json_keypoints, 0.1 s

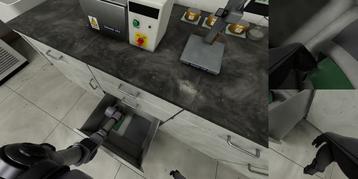R 131 -269 386, -43 0 -90, 90 -1 -43, 78, tips 15 0 125, 25 93 126, 5 93 125, -11 40 66, -27 38 59. L 376 280 176, -20 0 -98, -98 0 20, 0, tips 13 -43 125, 21 -52 126, 5 -50 127, -12 -43 56, -28 -40 51. Base. Head 29 63. Camera 215 30 1193, 40 22 -89, 48 -88 0
{"right": {"points": [182.1, -269.0, 494.5, 86.6, -268.2, 406.9, 175.1, -268.8, 365.1], "thumb": [14.9, 0.3, 124.7], "index": [24.7, 92.9, 125.6], "middle": [5.0, 93.5, 125.2], "ring": [-11.3, 40.1, 65.7], "little": [-27.0, 37.6, 59.5]}, "left": {"points": [400.4, 279.6, 294.0, 366.5, 279.9, 178.4, 386.1, 280.0, 174.4], "thumb": [13.0, -42.5, 124.8], "index": [20.8, -51.5, 125.9], "middle": [5.0, -50.4, 127.0], "ring": [-11.8, -43.1, 55.6], "little": [-27.7, -40.0, 51.0]}, "base": [0.0, 0.0, 0.000], "head": [0.500, 1.100]}

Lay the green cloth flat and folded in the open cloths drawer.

{"right": {"points": [182.2, -269.0, 494.5, 86.6, -268.2, 407.0, 175.2, -268.8, 365.1], "thumb": [15.0, 0.3, 124.8], "index": [24.9, 93.6, 125.5], "middle": [5.0, 93.7, 125.2], "ring": [-11.5, 40.2, 65.3], "little": [-27.3, 37.5, 59.6]}, "left": {"points": [408.9, 280.0, 285.7, 374.2, 279.9, 170.3, 393.7, 280.0, 166.2], "thumb": [22.2, -86.9, 97.0], "index": [18.7, -26.5, 113.6], "middle": [5.0, -26.2, 111.0], "ring": [-11.6, -43.2, 55.6], "little": [-27.5, -40.0, 50.9]}, "base": [-0.1, -0.2, 0.000]}
